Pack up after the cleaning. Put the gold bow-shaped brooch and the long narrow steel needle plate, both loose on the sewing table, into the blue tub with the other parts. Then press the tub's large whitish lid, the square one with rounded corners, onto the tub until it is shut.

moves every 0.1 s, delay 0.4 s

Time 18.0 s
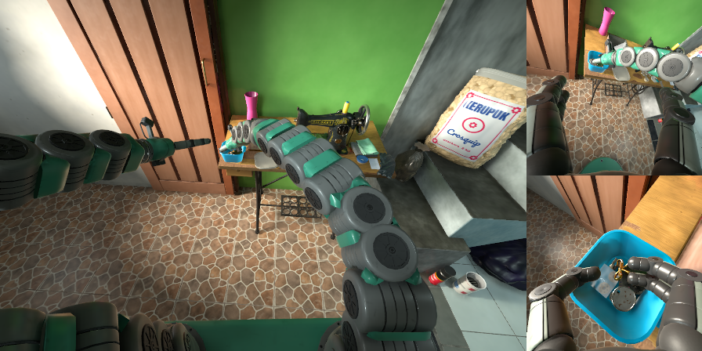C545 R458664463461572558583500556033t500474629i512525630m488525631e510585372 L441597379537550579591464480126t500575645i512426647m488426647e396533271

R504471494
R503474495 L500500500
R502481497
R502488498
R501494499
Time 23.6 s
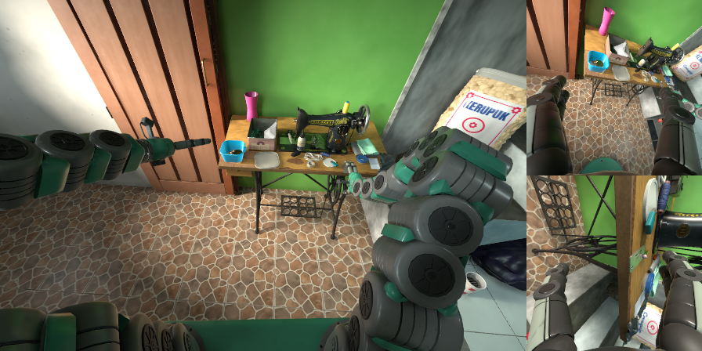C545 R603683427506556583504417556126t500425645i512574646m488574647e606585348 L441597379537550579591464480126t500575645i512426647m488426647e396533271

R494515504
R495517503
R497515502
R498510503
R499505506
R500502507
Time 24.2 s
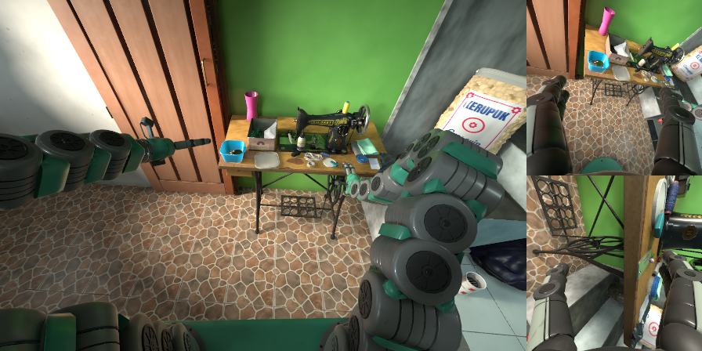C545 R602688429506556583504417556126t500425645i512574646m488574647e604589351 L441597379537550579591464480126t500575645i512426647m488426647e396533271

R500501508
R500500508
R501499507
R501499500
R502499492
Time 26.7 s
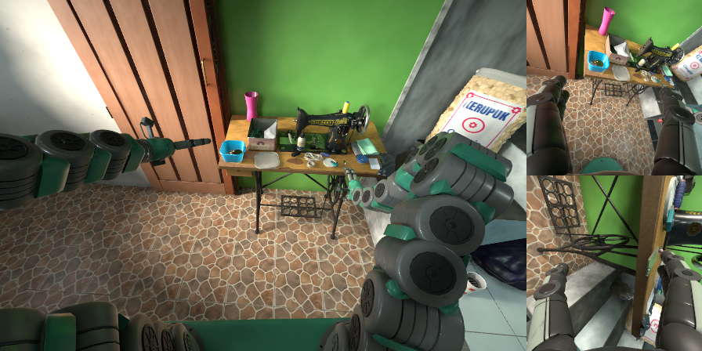C545 R603688421506556583504417556126t500425645i512572648m488572648e607589347 L441597379537550579591464480126t500575645i512426647m488426647e396533271

R500494504504500500500t500507500i500493500m500493500
R500494504505500500500t500506500m500496500
R500495504505500500500t500506500i500494500m500494500
R501495504505500499500t500509500i500491500m500491500
R501496504505500499500t500509500i500489500m500489500
R500497503505500500500t500508500i500489500m500490500
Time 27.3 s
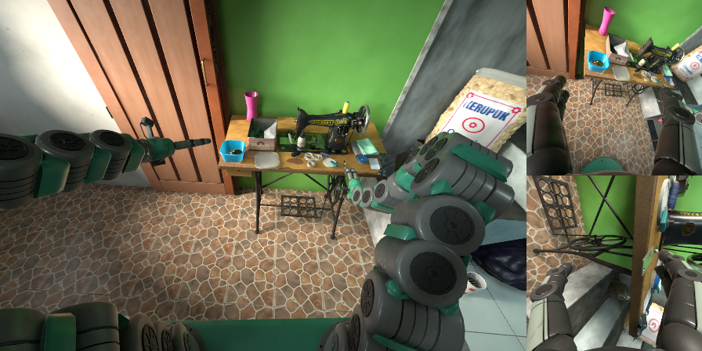C545 R603686423506553585504415553119t500431646i512568647m488568647e608589347 L441597379537550579591464480126t500575645i512426647m488426647e396533271

R500497503505500500500t500506500i500489500m500490500
R500496503505500500500t500505500i500489500m500489500
R500497503504500500500t500506500i500489500m500489500
R500497503504500500500t500507500i500489500m500489500
R501497503505500499500t500508500i500494500m500489500
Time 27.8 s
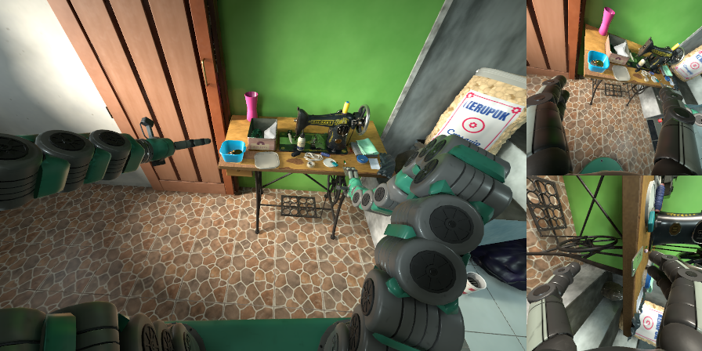C545 R603684425506545589503411545095t500443646i512554647m488555647e608592347 L441597379537550579591464480126t500575645i512426647m488426647e396533271

R501497502505500499500t500508500i500492500m500489500
R500497502505500500500t500508500i500493500m500489500
R500497502505500500500t500508500i500489500m500489500
R500497502505500499500t500509500i500488500m500493500
R500496501505500499500t500511500i500488500m500494500
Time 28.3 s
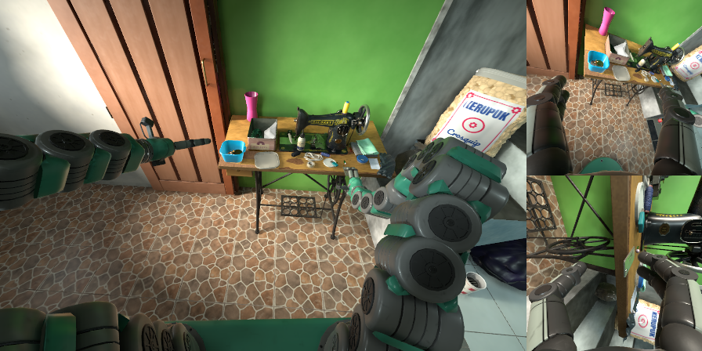C545 R603682426507537593503407537068t500453646i512540647m488538647e609595347 L441597379537550579591464480126t500575645i512426647m488426647e396533271

R500495500505500500500t500512499i500487499m500492499
R500494500t500513499i500488499m500488499
R500494500502500500500t500513500i500494500m500489500
R500496500t500512500i500495500m500495500
Rt500504500i500499500m500499500
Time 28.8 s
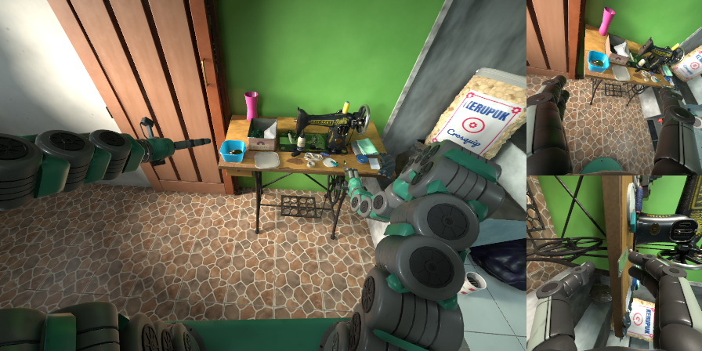C545 R603680427507529595502404529040t500467646i512524647m488526647e610599347 L441597379537550579591464480126t500575645i512426647m488426647e396533271

Rt500503499i500494499m500496499
R500499501t500502500i500498500m500497500
Rt500505500i500495500m500495500
Rm500496500
Rt500505500
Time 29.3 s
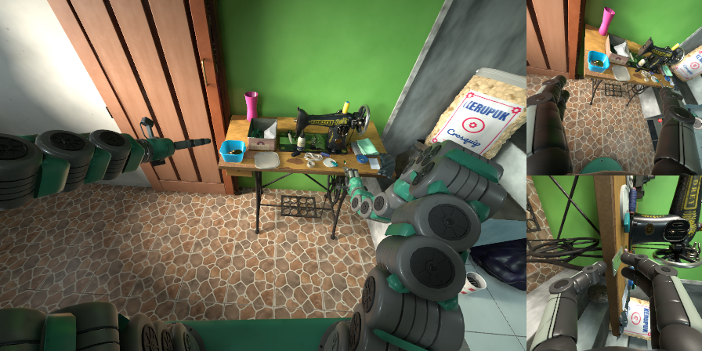C545 R603678427507528596502404528019t500480645i512516646m488517647e610598346 L441597379537550579591464480126t500575645i512426647m488426647e396533271

Rt500503499
Rt500507497i500495498m500494498
Rt500501500i500499500m500499500
Rt500504499i500497499m500497499
R501501502t500506498i500495498m500496498
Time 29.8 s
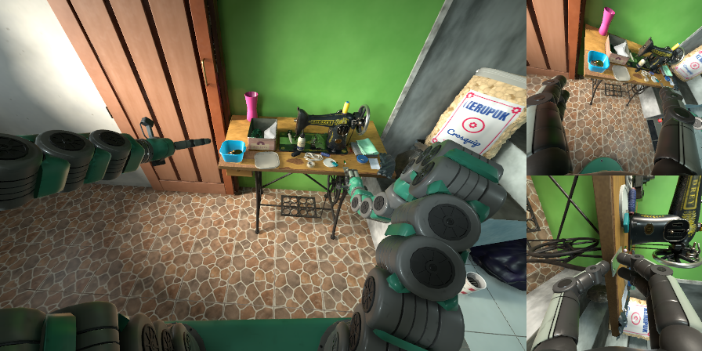C545 R603678427507528596502404528008t500486645i512511646m488512646e610598347 L441597379537550579591464480126t500575645i512426647m488426647e396533271

R501502503t500511496i500492497m500492497
R500501503t500509496
R499499502i500493497
Ri500492497m500493497
Rt500508496
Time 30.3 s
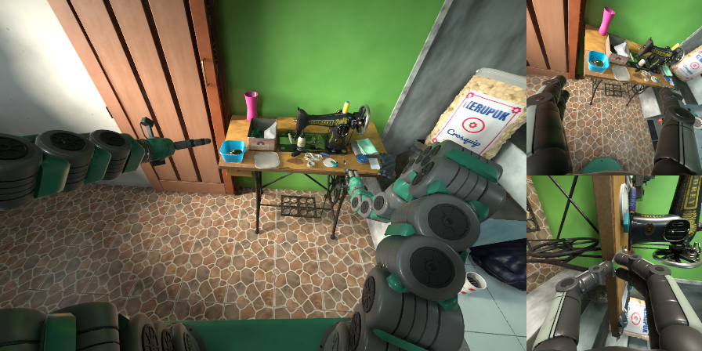C545 R603678428507528596502404528000t500491644i512508645m488508645e610598347 L441597379537550579591464480126t500575645i512426647m488426647e396533271

hold
R500500500
R500496500
R500492500
R500488499
R500486498
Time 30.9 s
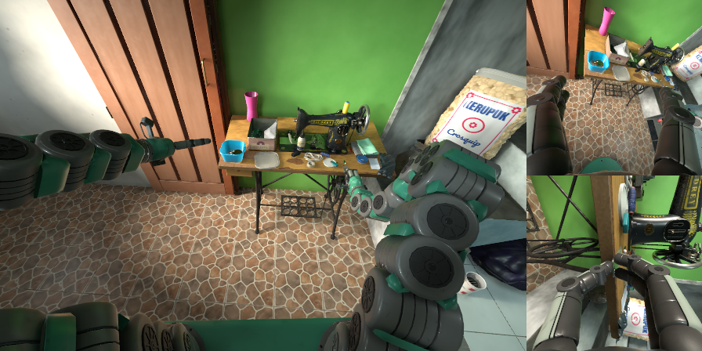C545 R603678428507528596502404528000t500492644i512507645m488507645e610598347 L441597379537550579591464480126t500575645i512426647m488426647e396533271

R500491498
hold
hold
R495492508497502503500
R488482517494504506500
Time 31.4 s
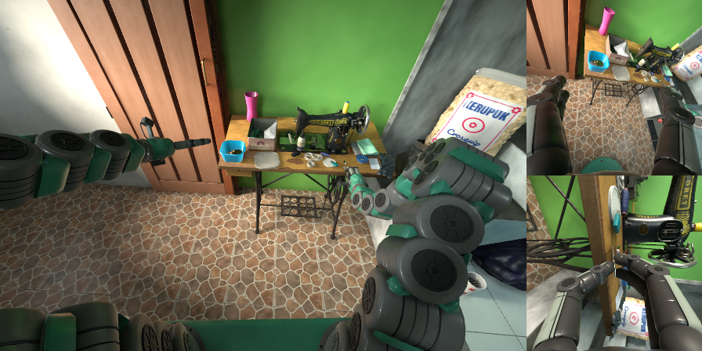C545 R603673428507528596502404528000t500493643i512507645m488507645e609594346 L441597379537550579591464480126t500575645i512426647m488426647e396533271

R479471526490507509500
R471465530487508512500
R456468526487507515500
R445472519490506517500
R438481511492505517500
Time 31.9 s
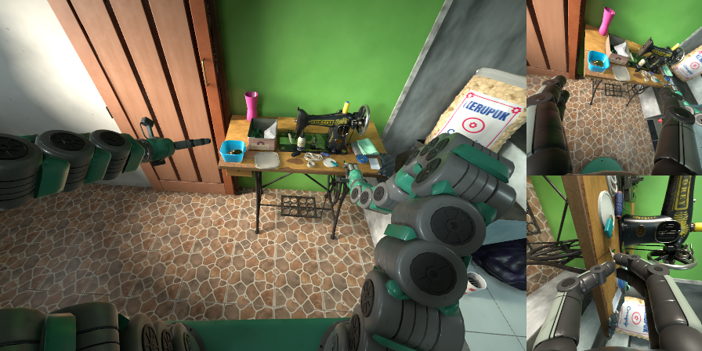C545 R601669431508532594507405531000t500493643i512507645m488507645e606588346 L441597379537550579591464480126t500575645i512426647m488426647e396533271

R435485506493504516500
R435488504494503516500
R435489504494503516500
R436488505495503516500
R434488504495503517500
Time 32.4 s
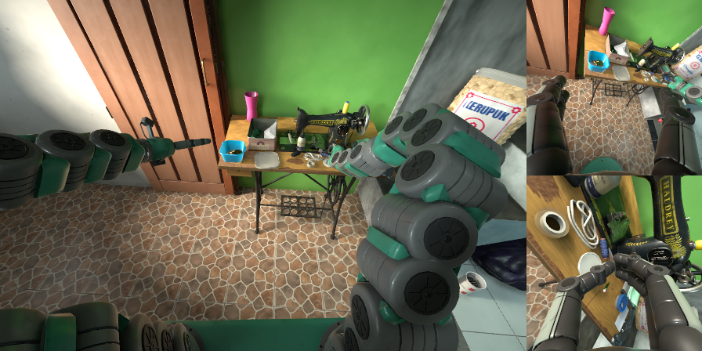C545 R574654443507553585538420547000t500493643i512507645m488507645e578564351 L441597379537550579591464480126t500575645i512426647m488426647e396533272

R435488504495503517500
R435488504495503516500
R435490507496503516500
R435494508496503517500
R435499510497504517500
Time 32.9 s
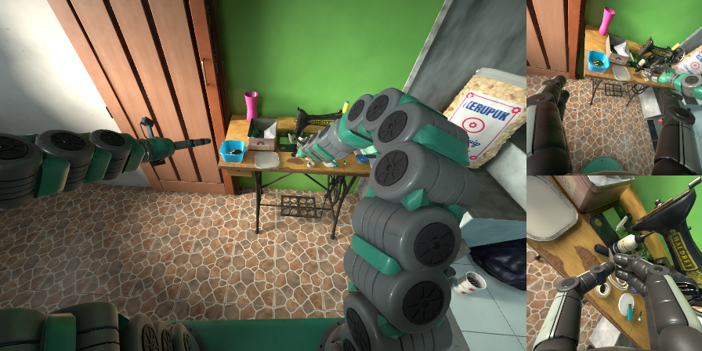C545 R542649445496561579560438550000t500493643i512507645m488507645e560558353 L441597379537550579591464480126t500575645i512426647m488426647e396533272

R436501513499504516500
R436504513499504516500
R437503513499504516500
R441503513499504516500
R446504513500504514500
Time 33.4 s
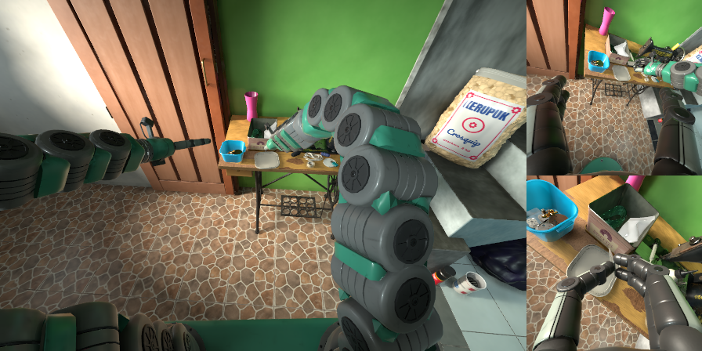C545 R503645449481563575580466549000t500493643i512507645m488507645e533557357 L441597379537550579591464481126t500575645i512426647m488426647e396533271

R455502511500504512500t500507498m500493497
R463502508500503510500
R474502507501502507500
R483502505501502505500
R492500504
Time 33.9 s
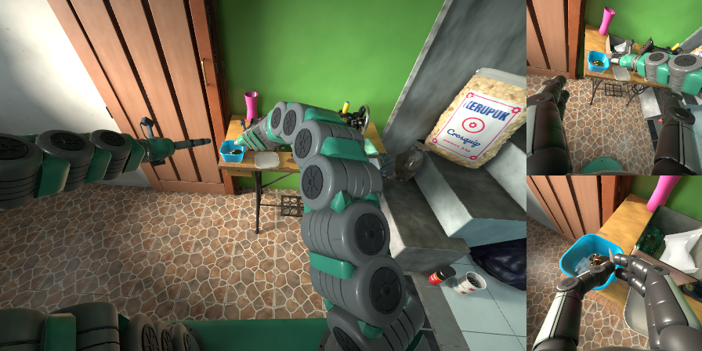C545 R473646455470560575589489544000t500493643i512507645m488507645e517565360 L441597379537550579591464480126t500575645i512426647m488426647e396533271

Ri500491496m500492497
hold
hold
R500508501
R499516502
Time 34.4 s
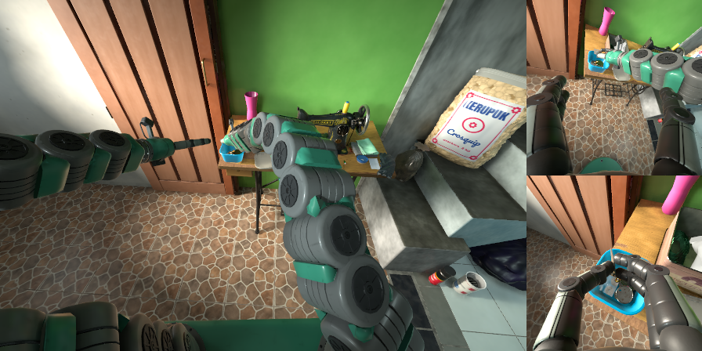C545 R460647458466556576591500541000t500493644i512507645m488507645e508571360 L441597379537550579591464480126t500575645i512426647m488426647e396533271

R499521503t500508496i500492497m500492497
R499522503
R499521503
R499519503
R499517502
